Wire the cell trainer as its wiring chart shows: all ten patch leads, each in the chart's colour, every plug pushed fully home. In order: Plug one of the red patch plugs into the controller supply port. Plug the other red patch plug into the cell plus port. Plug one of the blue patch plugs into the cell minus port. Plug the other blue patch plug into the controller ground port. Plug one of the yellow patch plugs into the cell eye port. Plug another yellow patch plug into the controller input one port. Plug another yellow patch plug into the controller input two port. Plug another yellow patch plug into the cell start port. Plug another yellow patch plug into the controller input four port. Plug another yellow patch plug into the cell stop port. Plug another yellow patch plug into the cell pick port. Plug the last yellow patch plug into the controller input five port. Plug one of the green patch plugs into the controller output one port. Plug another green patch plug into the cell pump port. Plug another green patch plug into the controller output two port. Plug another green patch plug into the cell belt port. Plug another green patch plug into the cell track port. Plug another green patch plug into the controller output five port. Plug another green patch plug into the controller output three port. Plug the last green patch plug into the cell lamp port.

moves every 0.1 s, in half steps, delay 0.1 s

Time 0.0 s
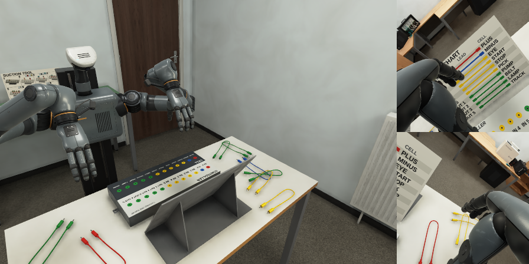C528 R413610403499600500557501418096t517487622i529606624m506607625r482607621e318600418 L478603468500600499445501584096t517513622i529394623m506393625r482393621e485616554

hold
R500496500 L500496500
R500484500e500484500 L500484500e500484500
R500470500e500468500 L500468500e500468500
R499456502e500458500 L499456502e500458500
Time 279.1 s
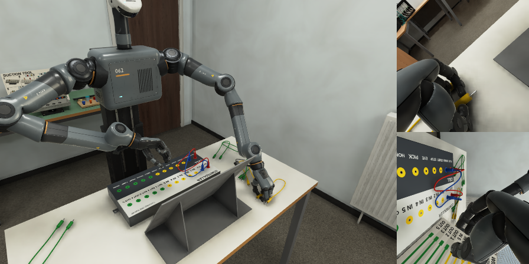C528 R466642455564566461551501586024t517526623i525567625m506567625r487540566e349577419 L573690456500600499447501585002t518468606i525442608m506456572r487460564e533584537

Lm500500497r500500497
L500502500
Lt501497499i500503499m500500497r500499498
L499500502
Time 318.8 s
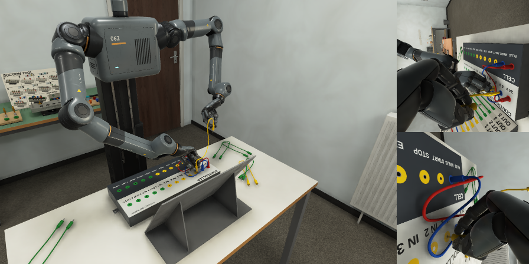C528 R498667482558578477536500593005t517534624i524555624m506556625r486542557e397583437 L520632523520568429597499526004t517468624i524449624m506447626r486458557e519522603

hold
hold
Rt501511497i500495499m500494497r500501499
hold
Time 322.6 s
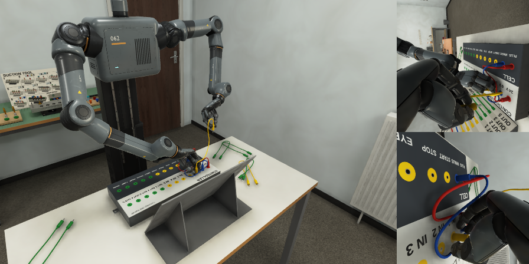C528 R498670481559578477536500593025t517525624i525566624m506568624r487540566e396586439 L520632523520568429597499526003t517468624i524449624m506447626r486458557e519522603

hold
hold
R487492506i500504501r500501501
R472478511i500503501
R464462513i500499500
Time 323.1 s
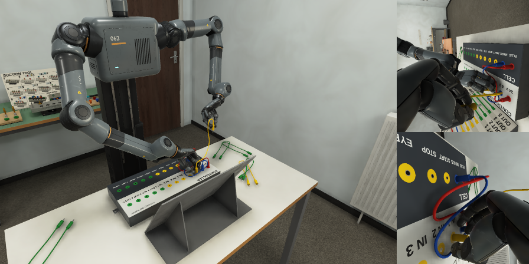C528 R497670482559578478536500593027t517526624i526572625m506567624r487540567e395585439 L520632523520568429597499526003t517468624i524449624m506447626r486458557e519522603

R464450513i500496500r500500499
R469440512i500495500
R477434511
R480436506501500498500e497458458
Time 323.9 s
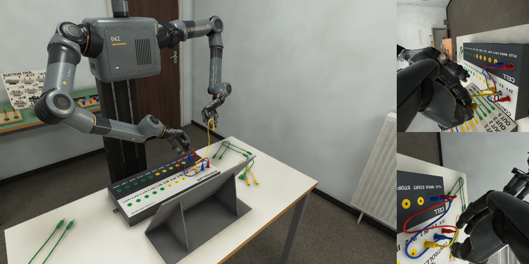C528 R485646484560576476536500593025t517526624i525567625m506567624r487541566e387570422 L520632523520568429597499526003t517468624i524449624m506447626r486458557e519522603

R464458455498500492500 L474502493503496499500
R462464451497500493500 L461504490503494499500
R460468450495500492500 L452506490503494499500
R458474450496500491500 L451508488503494499500
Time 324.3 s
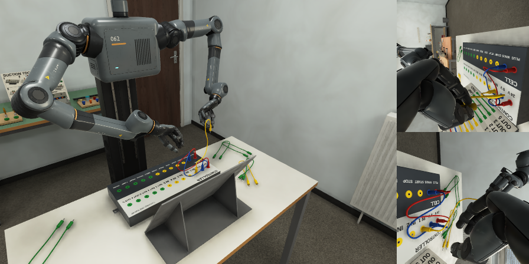C528 R478636475565572475536500593024t517526624i525567625m506567624r487541566e375563418 L515633522522568430596499528003t517468624i524449624m506447626r486458557e518522604

R455482451496500491500 L452508487503494499500
R453490450497496493500 L451508484503492499500e491522511
R453496450498492496500 L451510484504492500500
R453502447498490499500 L452512480504494500500t500490498m500507497
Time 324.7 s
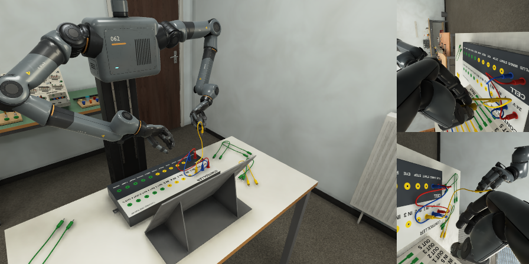C528 R468631464569567474535500594024t517526624i525567625m506567624r487541566e357559420 L504635519526569433594498533003t517468624i524450624m506447626r486458557e516526606

R451504446498488499500 L454514479503494499500
R452504449500488500500 L457514478502492501500t500489497
R452506452500488500500 L457514478503492502500
R459508456500490500500 L459514475503492499500i500503499m500508496
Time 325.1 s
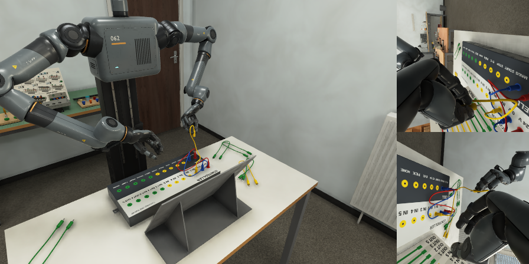C528 R458632453572567480526501597024t517526624i525567625m506567624r487541566e346554423 L494638515529571436592497538003t518468624i524450624m506447626r486458557e510537612

R465508465500492500500 L461514471501492498500i500504499r500499499
R473508472500494500500 L462516470500492500500
R479506480500496500500 L462518470499492502500
R488504488 L464520471500492500500
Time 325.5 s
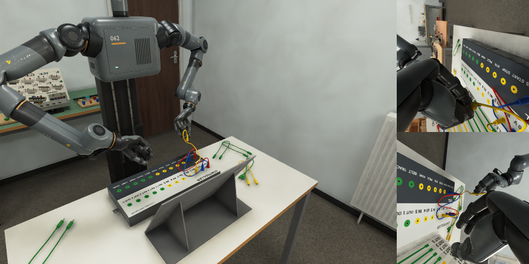C528 R450633445573567485520501598024t517526624i525567625m506567624r487541566e341551425 L486641509533572439590496544002t518468624i524450624m506447626r486457556e499551616

L466520472500492500500
L466522472500492500500
L465526469502492501500
L467528470500492500500
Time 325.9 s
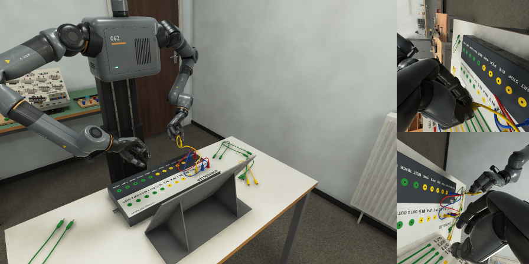C528 R448634444573567485519501598024t517526624i525567625m506567624r487541566e340550426 L478646503537572441587496549002t518468624i524451624m506447626r486457556e485565616

L469530469500492500500
L472534473500494500500
L476538478500496500500
L483542482
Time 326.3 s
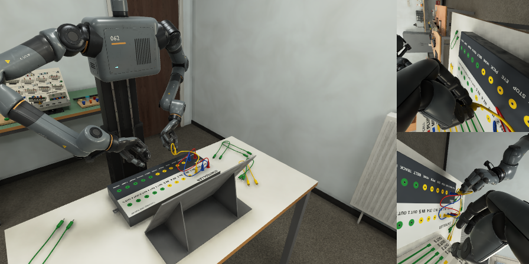C528 R448634444573567485519501598024t517526624i525567625m506567624r487541566e340550425 L471653496540572443584496554002t518468624i524451624m506447626r486457556e472576612

L485546486
L490542489
L495534492
L497526493
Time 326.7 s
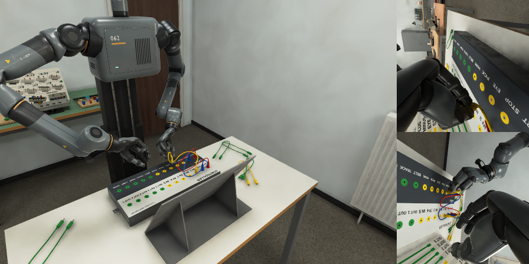C528 R448634444573567485519501598024t517526624i525567625m506567624r487541566e340550425 L468662493541572443584496555002t517468624i524451624m506447626r486457556e468582607

L499518494
L499510497
hold
hold
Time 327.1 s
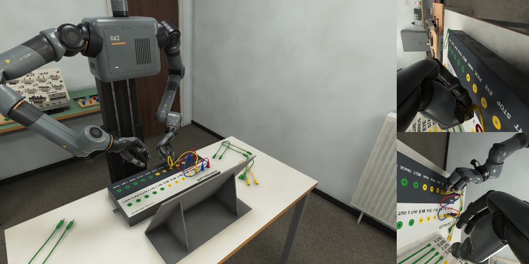C528 R448634444573567485519501598024t517526624i525567625m506567624r487541566e340550425 L468666492541572443584496555002t517468624i524451624m506447626r486457556e468584604

hold
hold
Le508502502
Le519502500
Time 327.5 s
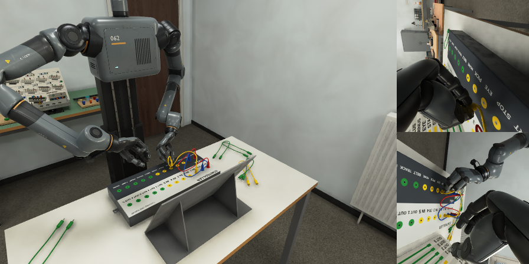C528 R448634444573567485519501598024t517526624i525567625m506567624r487541566e340550425 L468666492540572443584496555002t517468624i524451624m506447626r486457556e468584604

Le524500499
Le525500497
Le523500498
Le521500496
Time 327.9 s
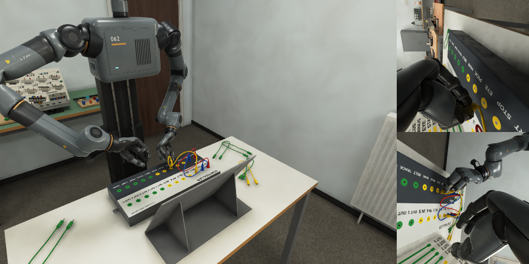C528 R448634444573567485519501598024t517526624i525567625m506567624r487541566e340550425 L468666492540572443584496555002t517468624i524451624m506447626r486457556e472584604

Le517498496
Le515498495
R500500500 Le512500496
Le511502497
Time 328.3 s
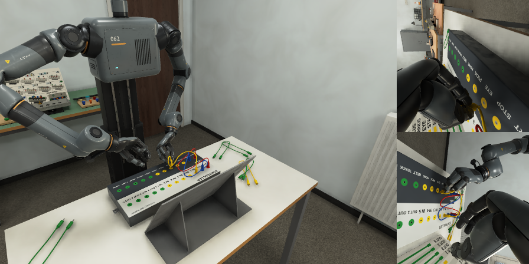C528 R448634444573567485519501598024t517526624i525567625m506567624r487541566e340550425 L468666492541572443584496555002t517468624i524451624m506447626r486457556e476584603

hold
Le507500497
hold
hold
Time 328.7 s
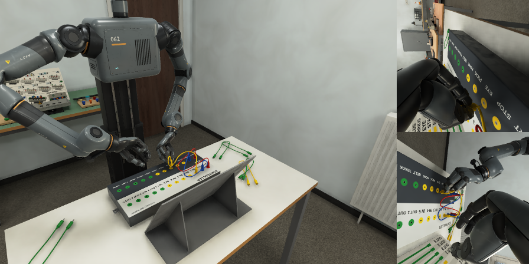C528 R448633444573567485519501598024t517526624i525567625m506567624r487541566e340550425 L468666492540572443584496555002t517468624i524451624m506447626r486457556e478584603

R498500496500498500500 L502488501498494503500
R496500491500496500500 L503474502496488507500t500492498i500501499m500506497
R494500487500496500500 L502462501495482509500r500501501
R491500485500496500500 L503454499493478507500i500501500e461488521
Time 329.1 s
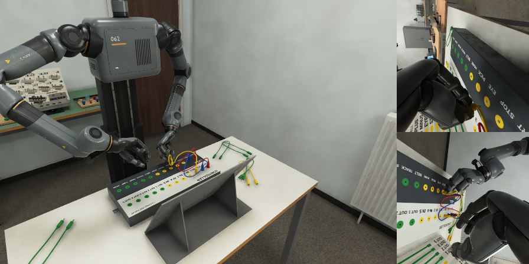C528 R448634443573567486518501598024t517526624i525567625m506567624r487541566e341550425 L468664492541572444581499558002t517468624i524451624m506447626r486457556e476583605

R490500482500494500500 L500454500495474504500t500491498i500502500
R494500480500494500500 L494460501498470503500e470490514
R494500480500494500500 L493458496499470502500t500490497m500507497e469492509
R491502480500496500500 L491460495500470500500t500491498e459496505
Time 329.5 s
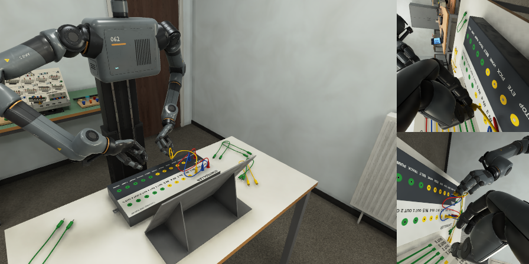C528 R446633439574566489514501599024t517526624i525567625m506567624r487541566e341549425 L468654492548572451568504573002t517468624i524451624m506447626r486458557e469580609

R490500482500496500500 L488462497500468500500e449498504
R490500482500494500500 L488466497499468497500e453500499
R493500481500494500500 L486470496499470497500
R494500480500494500500 L489476495500470500500r500500501
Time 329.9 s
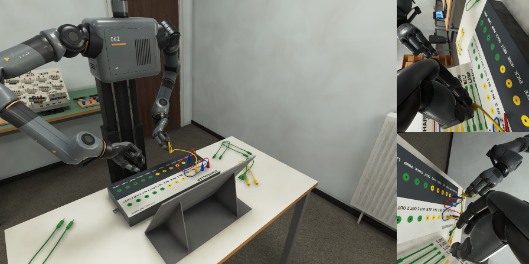C528 R444634435574566492510501600024t517526624i525567625m506567624r487541566e341548424 L466646492559572463550504587002t517468624i524451624m506446626r486458557e460580609

R494500482500494500500 L489484495500468500500
R493500481500496500500 L486490496500468500500
R492502483500496500500 L483496497500470500500
R492502483500494500500 L483502497500470500500
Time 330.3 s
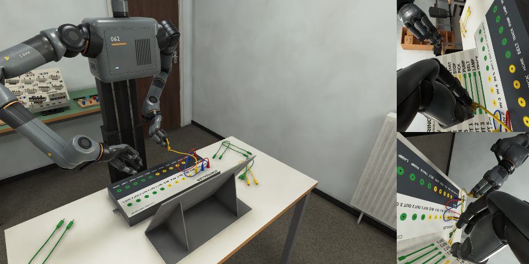C528 R443634431575566495506501600024t517526624i525567625m506567624r487541566e342547423 L463642491565572478528504596002t518467624i524451624m506446626r487458558e447580606

R495500485500494500500 L486504496500472500500
R497500486500496500500 L488504497500478500500
R497500489 L491504499501484498500
R498498492500498500500 L496504500500488500500
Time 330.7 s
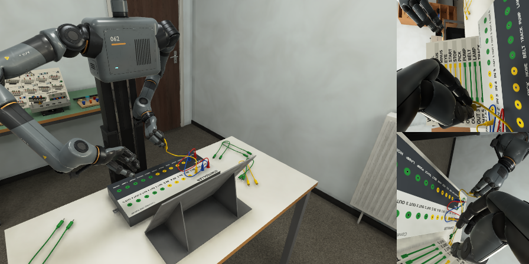C528 R441634428575566498502501600024t517526624i525567625m506567624r487541566e343547423 L459643491569572491508504600002t518467624i524451624m506446626r487458558e438582601

R498498496 L497504501500494500500
hold
hold
hold
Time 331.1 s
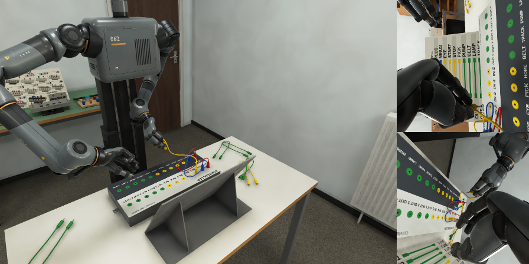C528 R441634426575566499501501600024t517526624i525567625m506567624r487541566e343547423 L459644491569572495502504600002t518467624i524451624m506446626r487458558e436582599

L509502496501500503500
L518504494501500506500
L524508491502500508500
L530514490503500511500
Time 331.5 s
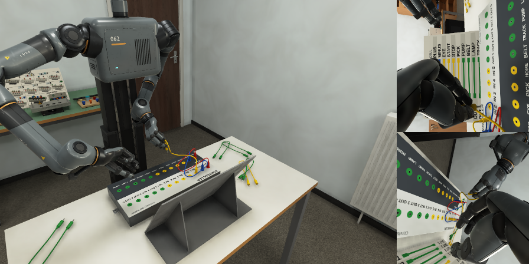C528 R441634427575566499501501600024t517526624i525567625m506567624r487541566e343547423 L461645490567574496502503600002t518467624i524451624m506446626r487458558e436583599

L531518488503502514500
L529520492503502514500e518516490
L524522491503500514500e536522491
L521526492503500514500
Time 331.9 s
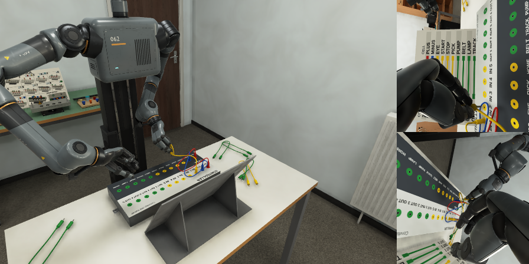C528 R441634426575566499501501600024t517526624i525567625m506567624r487541566e343547423 L467649488560580497503501600002t518467624i524451624m506446626r487458558e437585597

L515532495504502512500t500490497i500503499m500508496
L508536498504500509500t500491498m500508497
L503536499501500506500
L497536501
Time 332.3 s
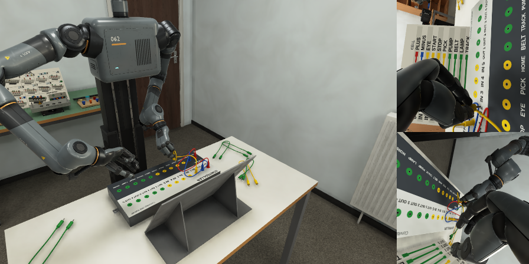C528 R441634427575566499501501600024t517526624i525567625m506567624r487541566e343547423 L470656487553585499503499600002t518468624i524451624m506447626r487458558e442588594

L496534502i500501499
L492530505
L486520508
L481514512
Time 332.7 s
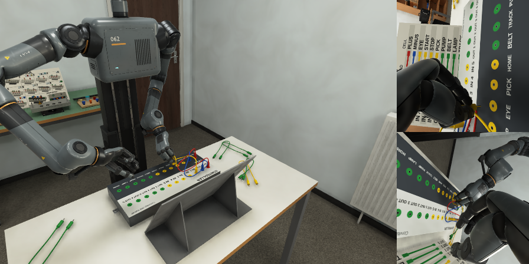C528 R441634427575566499501501600024t517526624i525567625m506567624r487541566e343547423 L468663488553585499503499600002t518468624i524451624m506447627r487458558e442589592

L484508511
L489504507
L493502503
hold
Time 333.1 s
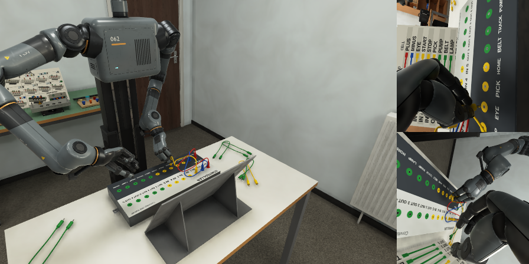C528 R441634427575566499501501600024t517526624i525567625m506567624r487541566e343547423 L465664490553585499503499600002t518467624i524451623m506447627r487458558e441589593

hold
hold
L502500501
L502502501501500503500
L503502499
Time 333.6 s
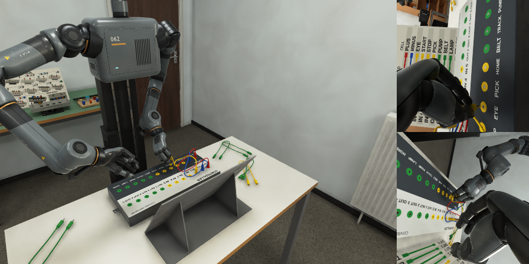C528 R441634427575566499501501600024t517526624i525567625m506567624r487541566e343547423 L465665490553585499503499600002t518467624i524451623m506447627r487458558e441588593

L503500499
L503500499499500502500
L502502501
hold
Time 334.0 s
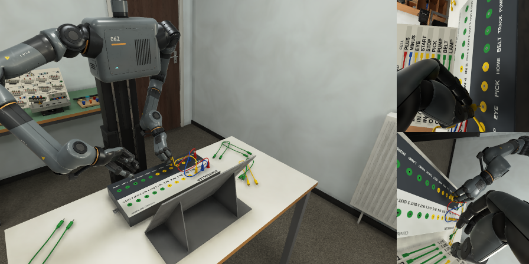C528 R441634426575566499501501600024t517526624i525567625m506567624r487541566e343547423 L466665490551586499503499600002t518467624i524451623m506447627r487458558e442589593

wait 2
L501502498
hold
L501502498t499491497i500500501m500508496
L500502500
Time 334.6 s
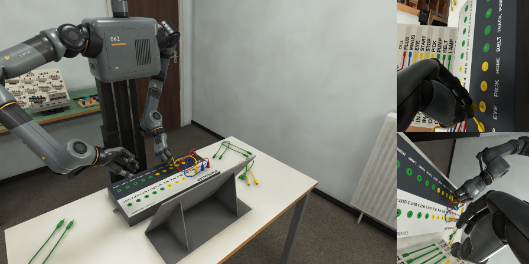C528 R441634427575566499501501600024t517526624i525567625m506567624r487541566e343547423 L466665489551586499503499600002t518467624i524451623m506447627r487458558e442589593

L500504500
L500504500
L500504500
L500506500
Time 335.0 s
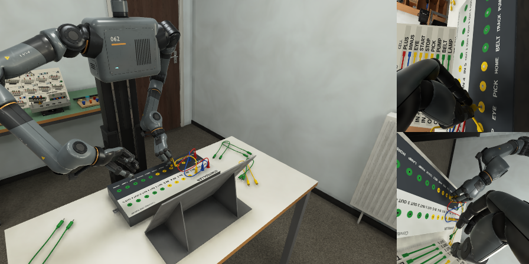C528 R441634427575566499501501600024t517526624i525567625m506567624r487541566e343547423 L466666489551586499503499600002t518467624i524451624m506447626r487458558e442589593

L500506500
L499508502t499490497i500501499m500508496
Lt499489497i500502499r500500499
Lt500488496m500509495
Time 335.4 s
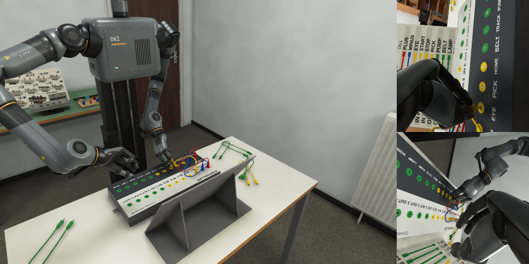C528 R441634427575566499501501600024t517526624i525567625m506567624r487541566e343547423 L466667489551586499503500600002t517468624i524452624m506447626r487458558e442589593

Lt500488497
hold
L502504501m500509496
L502502501
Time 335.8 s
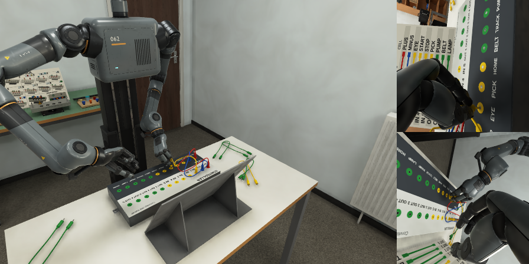C528 R441634427575566499501501600024t517526624i525567625m506567624r487541566e343547423 L466667489551586499503499600001t517467624i524452624m506447626r486458557e442589593

L502498501
L501496503
L499494502t501490497i500501500r500499499
Lt500492498i500500501m500509496
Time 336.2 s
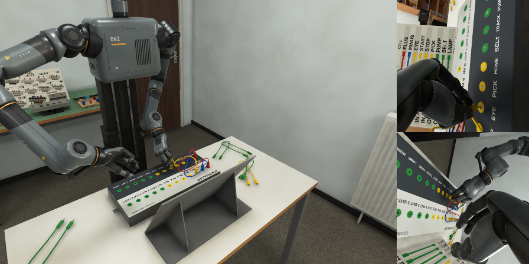C528 R441634427575566499501501600024t517526624i525567625m506567624r487541566e343547423 L466666489551586499503499600001t517467624i524452624m506447626r486458557e442589593

Lr500500501
L500498500
hold
hold
